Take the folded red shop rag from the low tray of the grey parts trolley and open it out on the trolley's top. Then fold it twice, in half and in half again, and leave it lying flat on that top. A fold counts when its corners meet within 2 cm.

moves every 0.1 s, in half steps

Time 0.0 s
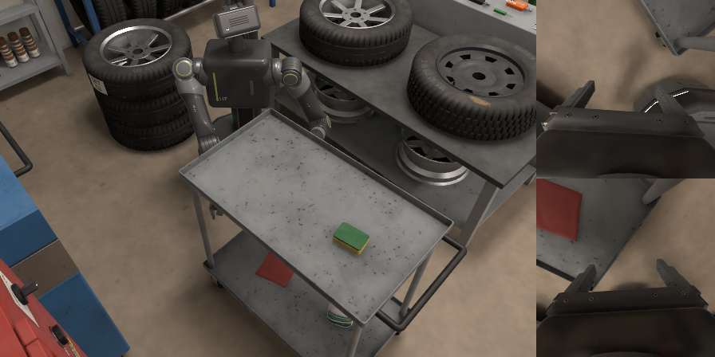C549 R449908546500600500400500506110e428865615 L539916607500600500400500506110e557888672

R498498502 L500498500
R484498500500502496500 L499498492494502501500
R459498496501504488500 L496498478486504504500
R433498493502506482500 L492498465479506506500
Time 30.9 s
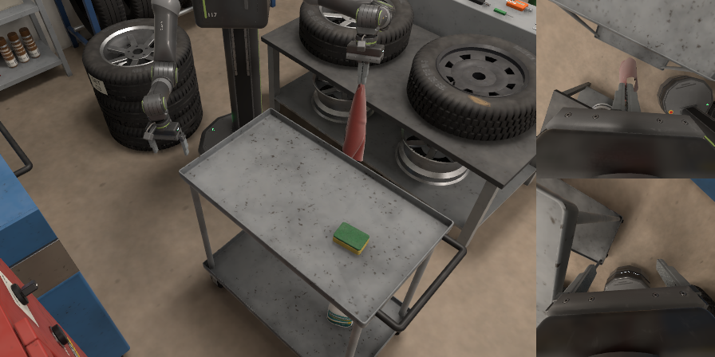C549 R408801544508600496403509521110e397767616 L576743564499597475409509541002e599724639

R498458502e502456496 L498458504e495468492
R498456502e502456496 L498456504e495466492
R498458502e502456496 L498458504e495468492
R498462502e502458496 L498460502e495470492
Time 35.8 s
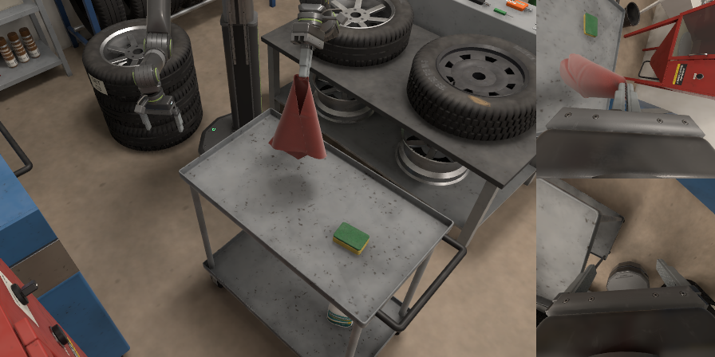C549 R407773543508600496403509521110e397737617 L521693503488574434457436437002e543704590

L450514449504474516500
L452514449504474516500
L452514449504476518500
L452514449504476518500
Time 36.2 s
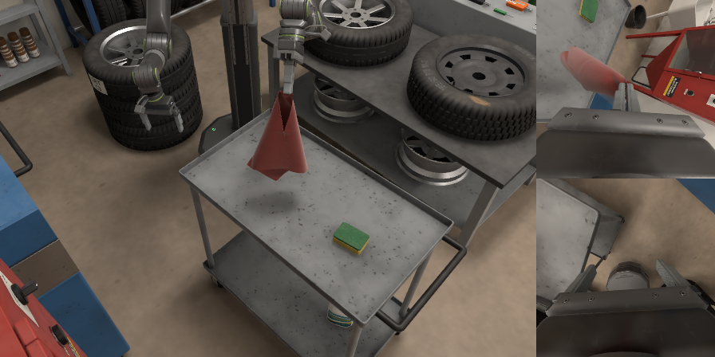C549 R407773543508600496403509521110e397737617 L512696492490575435476435428002e529699585

L452512449504476518500
L452512451504476518500
L459510458504478516500
L470508469501484512500
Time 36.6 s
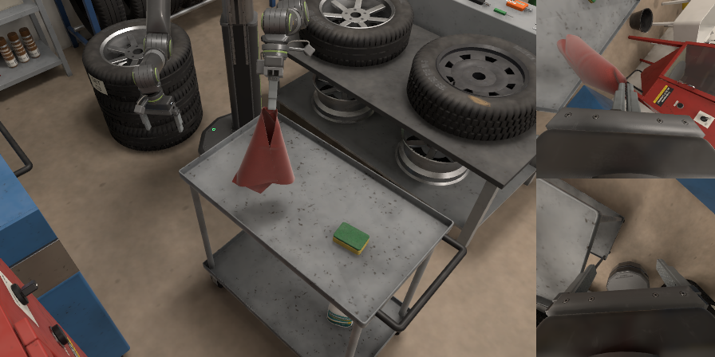C549 R407773543508600496403509521110e397737617 L500700480493577437499436423002e518688582

L482504482501490508500
hold
L502496504
L505498506498500500500
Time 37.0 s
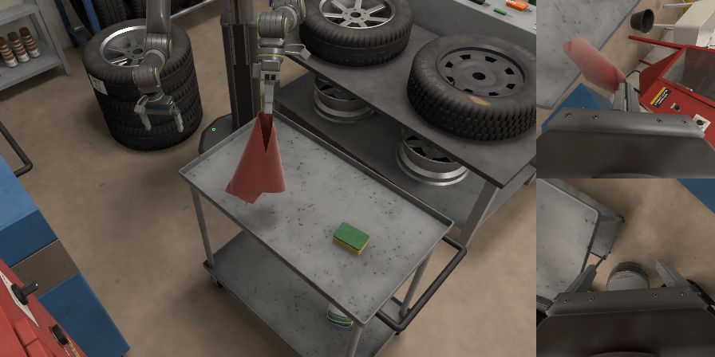C549 R407773543508600496403509521110e397738617 L499700478493577437503437423002e515684581

hold
hold
hold
hold
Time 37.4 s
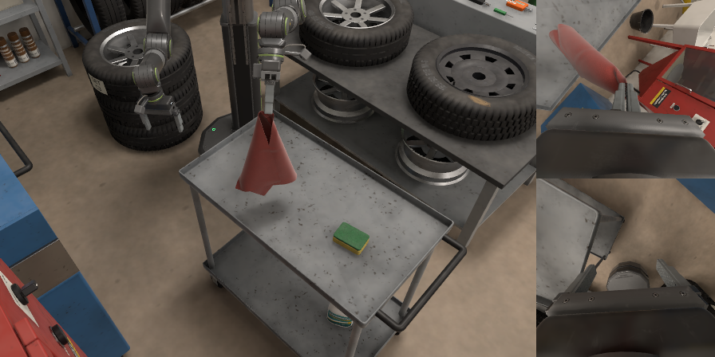C549 R407773543508600496403509521110e397737617 L499701478493577436503436423002e515684581

hold
hold
hold
hold
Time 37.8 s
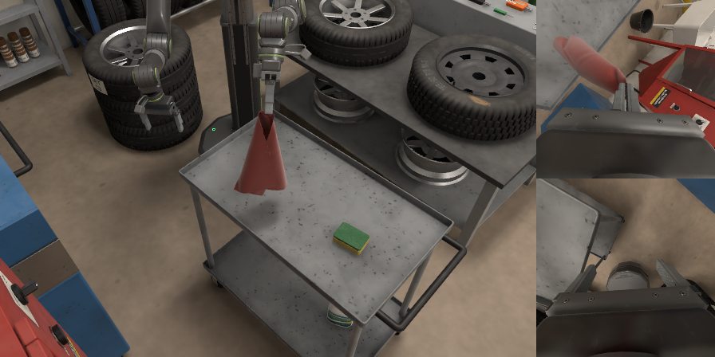C549 R407773543508600496403509521110e397737617 L499701478493577436503436423002e515684581

hold
hold
hold
L498512522504500500500
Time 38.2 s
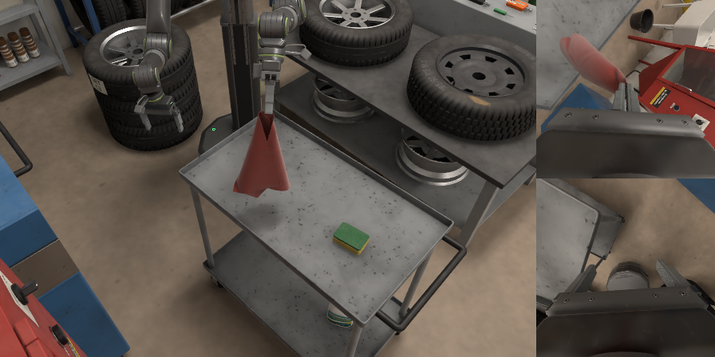C549 R407773543508600496403509521110e397737617 L499701478493577436503437423002e515684581

L499526542506498499500
L500538556508498499500
L501546562510500499500
L500552568512500499500
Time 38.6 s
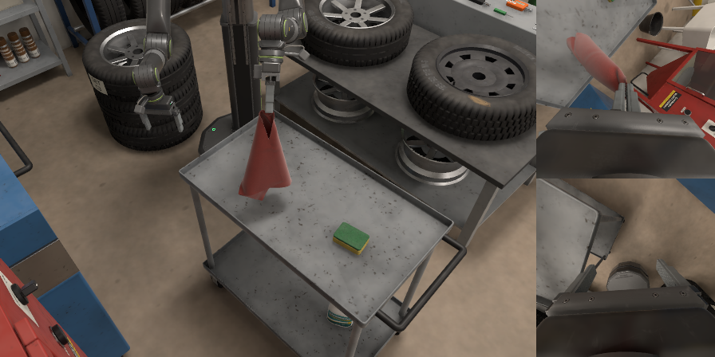C549 R407773543508600496403509521110e397737617 L499710490494581442503442419002e517699584

L498552571514500498500
L498552569514500498500
L498554569512500501500
L499558566514500500500
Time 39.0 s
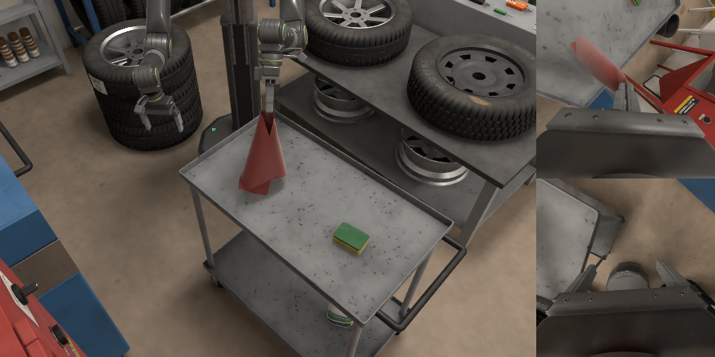C549 R407773543508600496403509521110e397737617 L499723505494586450503450414002e518714591

L499560563514500498500
L499560561514500498500
L497562561514500498500
L499562561514500498500
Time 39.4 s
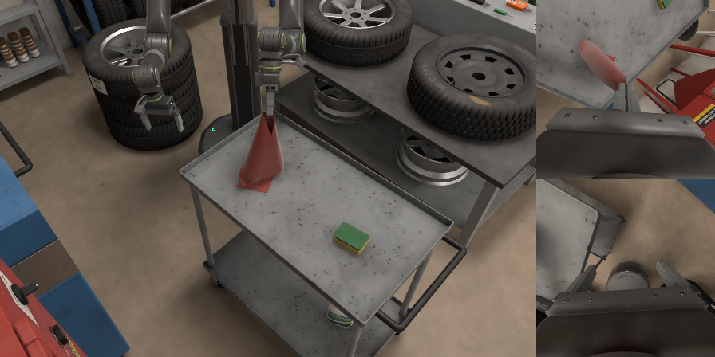C549 R407773543508600496403509521110e397737617 L498736518495591459502459409002e517726598

L499562561514500498500
L498562559514500498500
L498562559514500498500
L498560559514500498500
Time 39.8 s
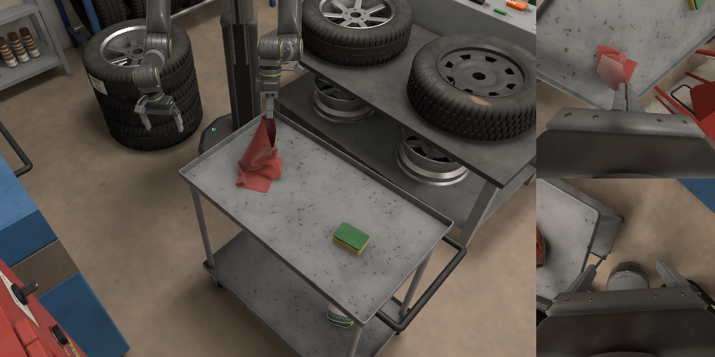C549 R407773543508600496403509521110e397737617 L498751531496595468502468405002e516736608

L501560560514500498500
L498560559512500499500
L498558557514500498500
L500558554514500498500
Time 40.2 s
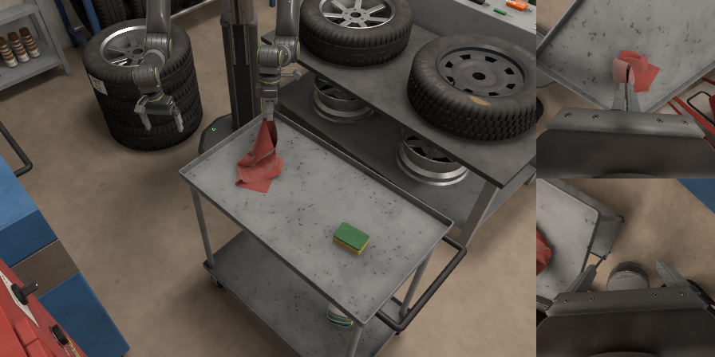C549 R407773544508600496403509521110e397737617 L498763542497597477502477403002e514744617

L500556552514500498500
L500556550514500498500
L500556552514500498500
L500556552514500498500
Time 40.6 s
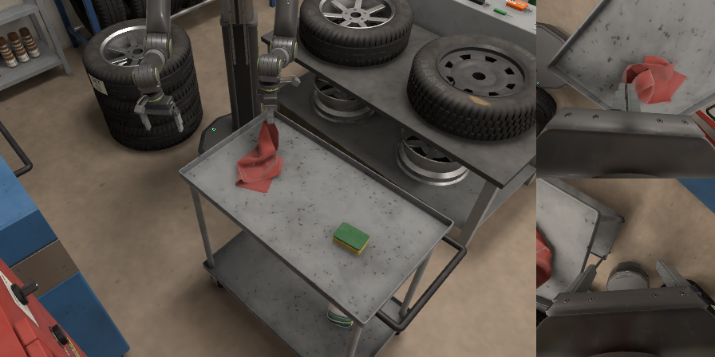C549 R407773543508600496403509521110e397737617 L498776553499599487501488401002e512749626

L500554552512500499500
L500554550512500499500
L500554550514500498500
L500552550514500498500
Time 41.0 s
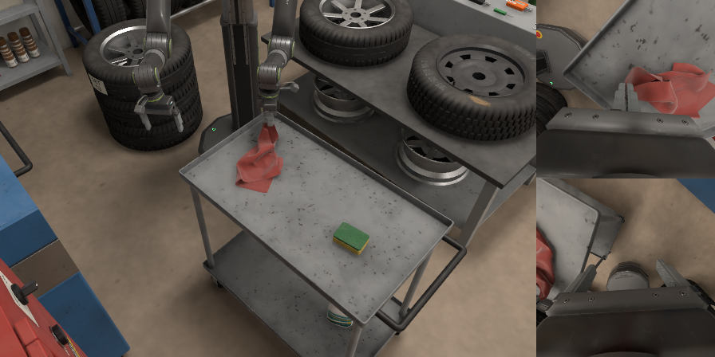C549 R407773544508600496403509521110e397737617 L498790565500600499501499400002e510754635

L499548548512500499500
L499544546512500499500
L499542544512500499500
L500534536510500501500
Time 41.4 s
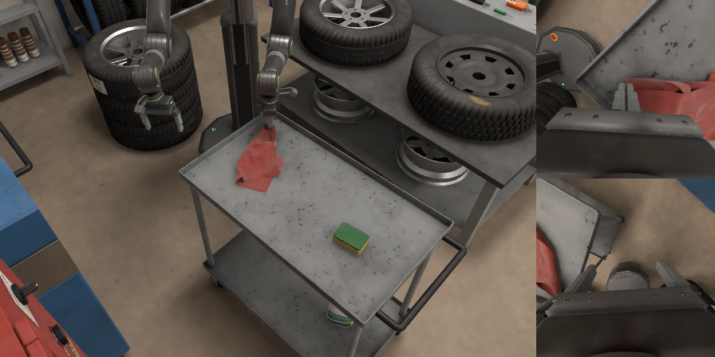C549 R407773544508600496403509521110e397737617 L498800575501600508501508400002e508756642

L499522526508500501500
L500510514
hold
hold
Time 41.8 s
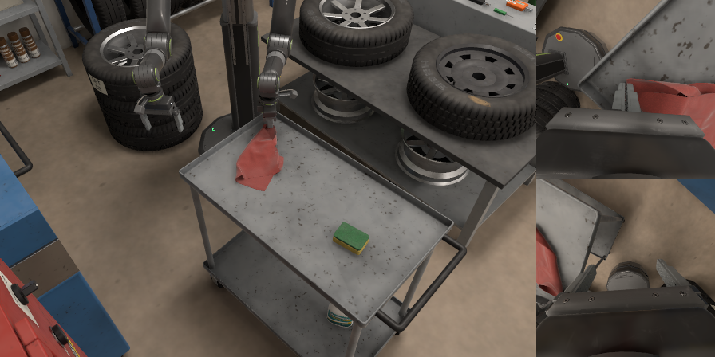C549 R407773543508600496403509521110e397737616 L498802577500599511501511401002e508757644

hold
L502498502500500500526
hold
hold
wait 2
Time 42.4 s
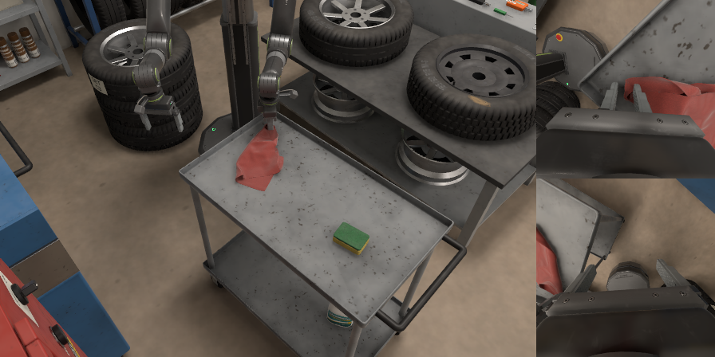C549 R407773543508600496403509521110e397737616 L498802577500599511501511401028e508757644

hold
L500496502498500500500
L500480502494500501500
L498462502490500501500
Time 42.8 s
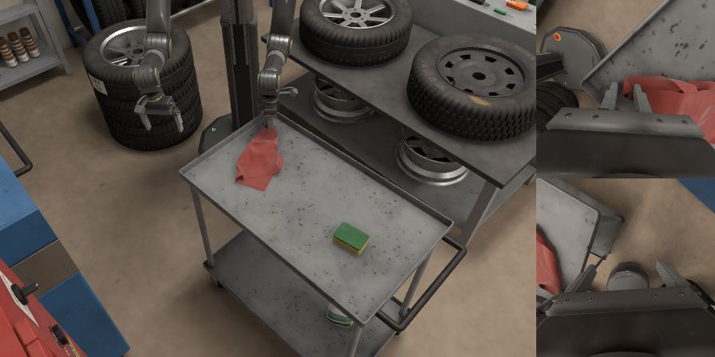C549 R407773543508600496403509521110e397737616 L498799577500600508501508400028e508757644

L498442500486504502503
L500434496484512502508
L499448490486522500500
L498466486489528495514
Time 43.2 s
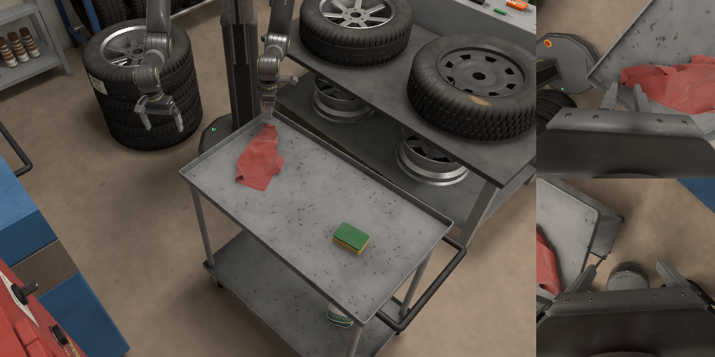C549 R407773544508600496403509521110e397737616 L497787575500600497489497401031e506757646

L498474484491532493500
L498476484491532495511
L496476484489532495500
L496476482489532495506
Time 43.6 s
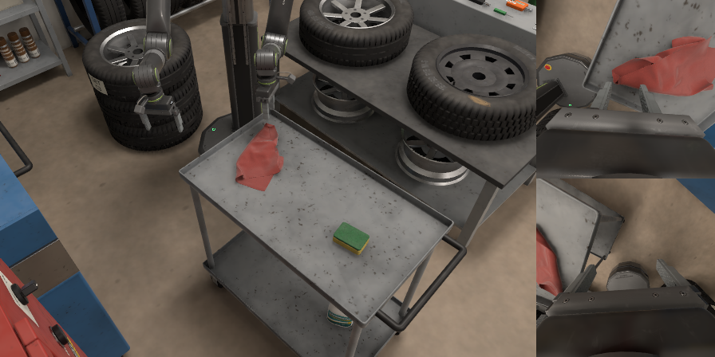C549 R407773543508600496403509521110e397737616 L497782571502599489464490407055e503756645

L496476482489532495500
L498476484489532493506
L498476484489532493500
L496476484491532495507
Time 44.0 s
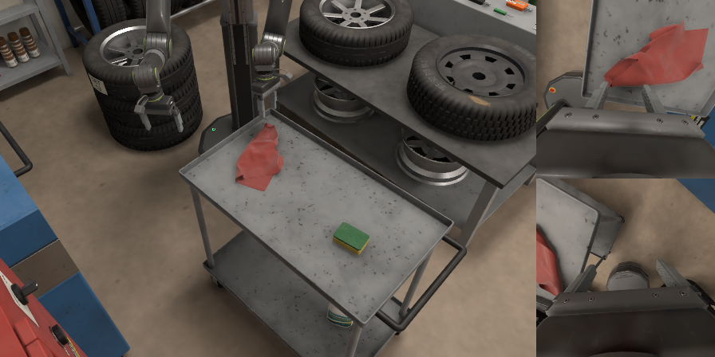C549 R407773543508600496403509521110e397737616 L496777567503598480442486420067e501755644

L496476484491532495500
L496476484493532495506
L496474484495532494500
L496474484495534494507
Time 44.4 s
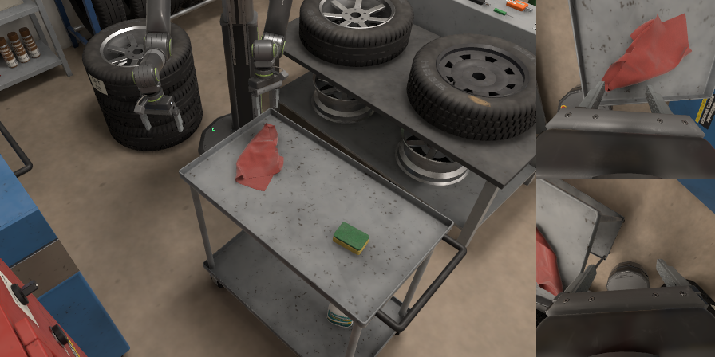C549 R407773543508600496403509521110e397737616 L495771563501597475423485438080e501754641

L496476484496534496500
L496476482496532496506
L496476482495532494500
L494474485495534494507
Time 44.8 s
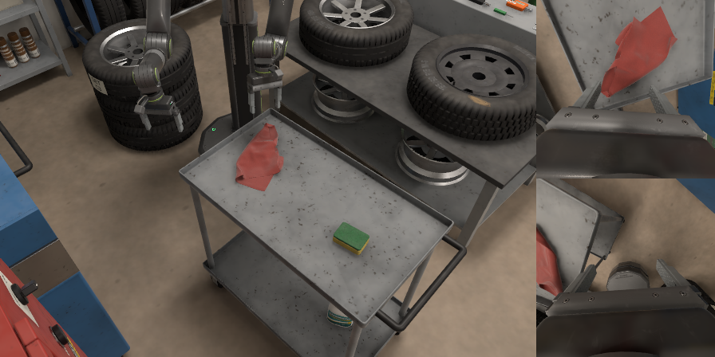C549 R407773543508600496403509521110e397737616 L494766559498596472409487461093e503753636

L494474485495534494500
L496476484495532494506
L496476484496532496500
L494476487496530496500
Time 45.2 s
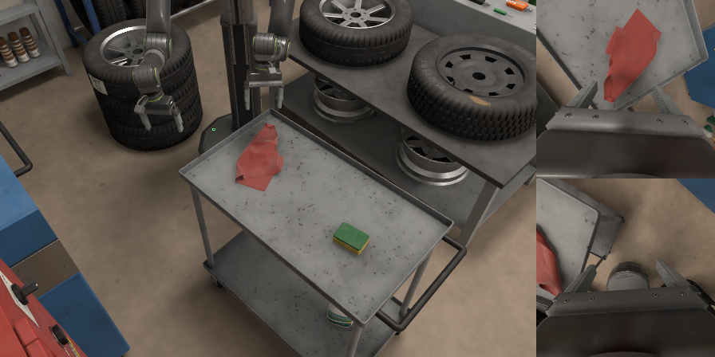C549 R407773543508600496403509521110e397737617 L493761555494595470402489485100e505751631

L497484492498518496500
hold
hold
hold
hold
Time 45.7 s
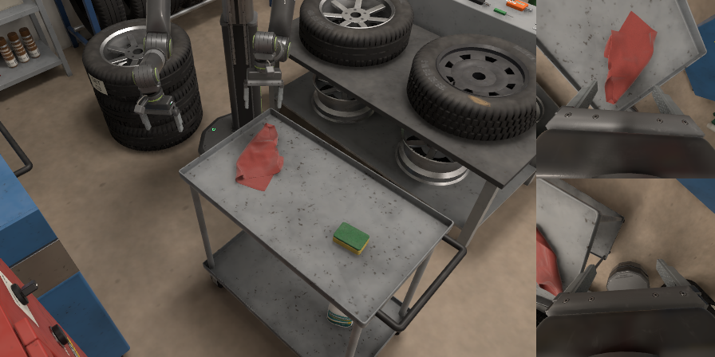C549 R407773543508600496403509521110e397737617 L492760554494595470401490490100e506750629

L503512490500508500493
L507524475500518500481
L510532465498524498500
L511540456498528496475
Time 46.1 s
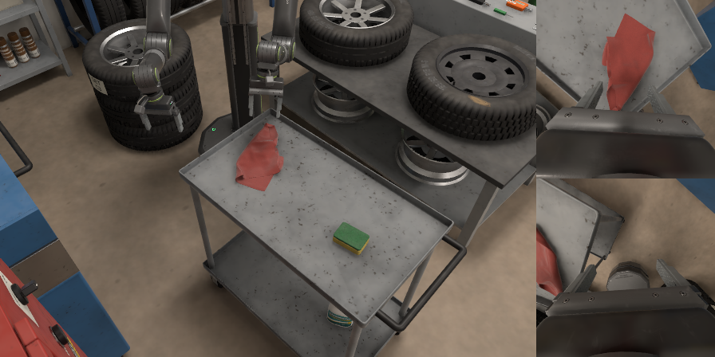C549 R407773543508600496403509521110e397737617 L493765549491595470400491502081e510750627

L511544455498530496500
L511544453498532496488
L513542452496532496500
L513542452496532498488
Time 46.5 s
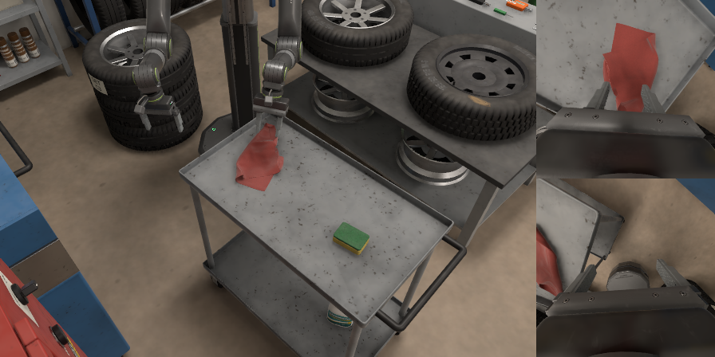C549 R407773543508600496403509521110e397737617 L496776536486595472404495529051e516747622

L513544452498532498500
L513544452498532496489
L511544453496532496500
L511544453496532496490
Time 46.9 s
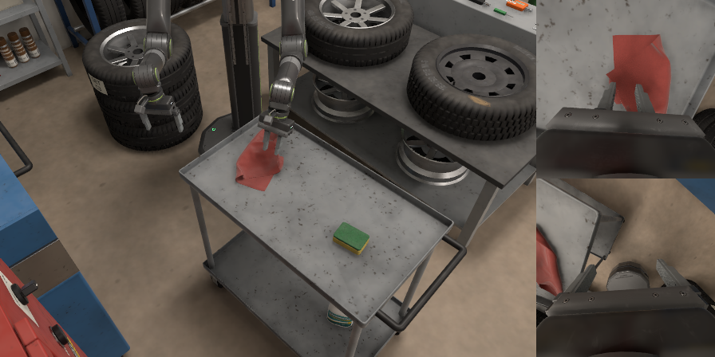C549 R407773543508600496403509521110e397737617 L499787525481595475415497552027e520741613

L511550456498530496500
L510554463498526496500
L504552481498516498500
L502542496
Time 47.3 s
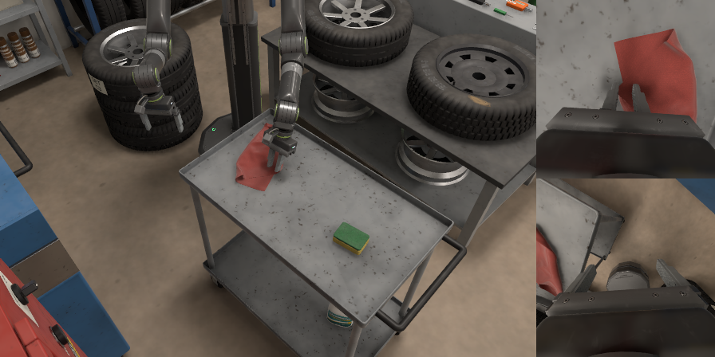C549 R407773543508600496403509521110e397737617 L500798518479595477423499564024e520731603

L500524504
hold
hold
L498496504
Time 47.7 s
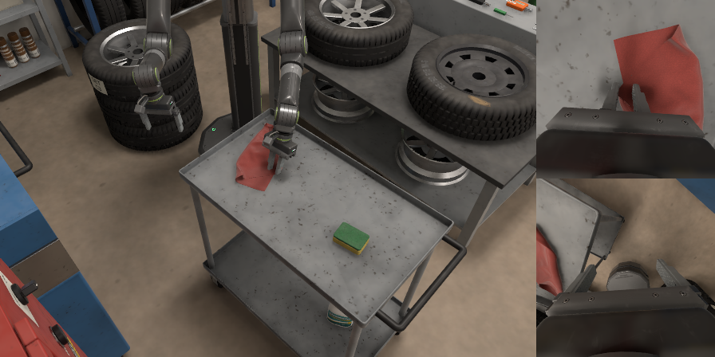C549 R407773544508600496403509521110e397737617 L500801518479595477424499565024e519730602

L498500504
L498508504500502498500
L498518504
L499514506
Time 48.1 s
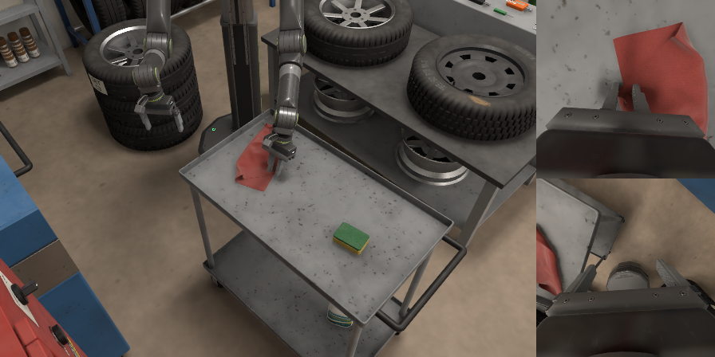C549 R407773544508600496403509521110e397737617 L500803517480595477424500565024e518728600

L501510508500500498495
L501508508
L499506508500500500490
L501506508
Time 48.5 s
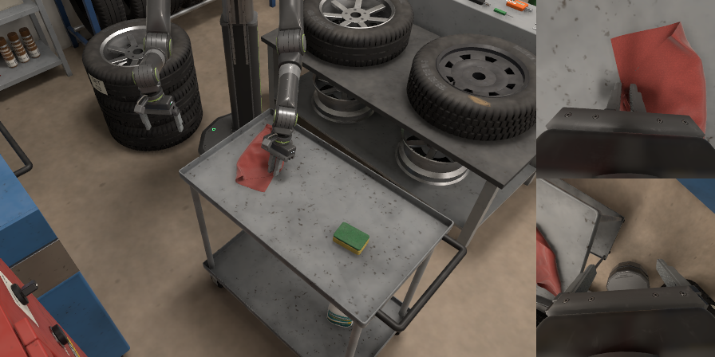C549 R407773544508600496403509521110e397737617 L500803517480595476424500565015e518727600

L503504510500498500497
hold
L501504508502500500497
hold
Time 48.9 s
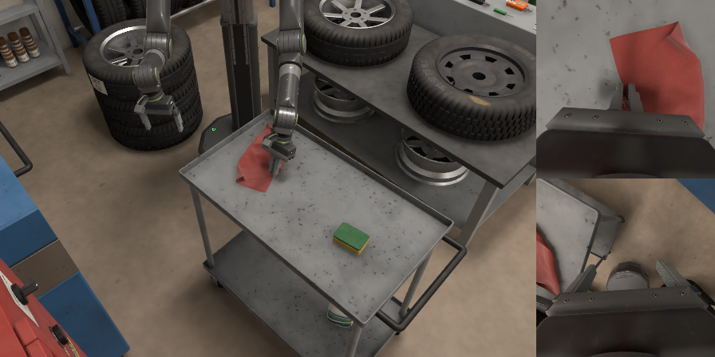C549 R407773544508600496403509521110e397737617 L500803517480595476424500565009e518728600

L501504510500500500497
L501502510
L501504508
L501504508
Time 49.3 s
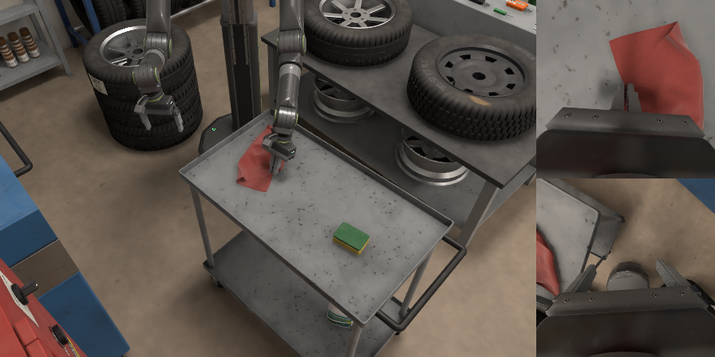C549 R407773544508600496403509521110e397737617 L500803517480595476424500565005e518728600

hold
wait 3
L500496504500500500500
hold
hold
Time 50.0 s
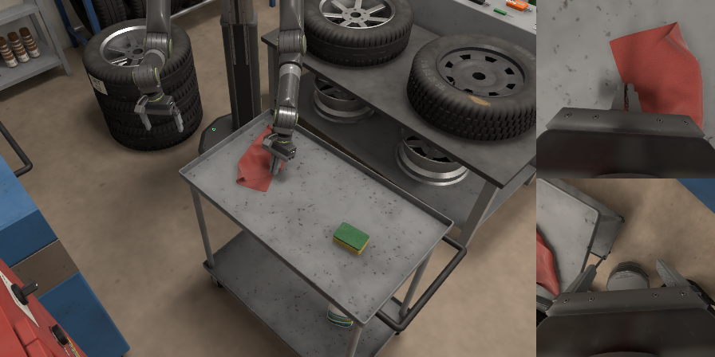C549 R407773543508600496403509521110e397737617 L500803517480595476424500565004e518728600

hold
hold
L501496506
hold
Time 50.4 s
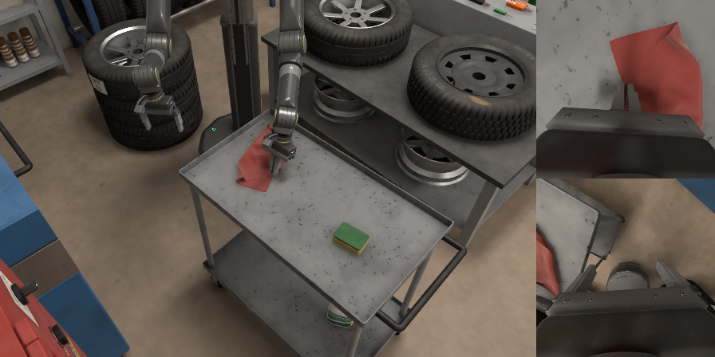C549 R407773543508600496403509521110e397737617 L500803517480595476424500565004e518728601

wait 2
L501496506500500500524
L501500508
L499502510
L499502510
hold
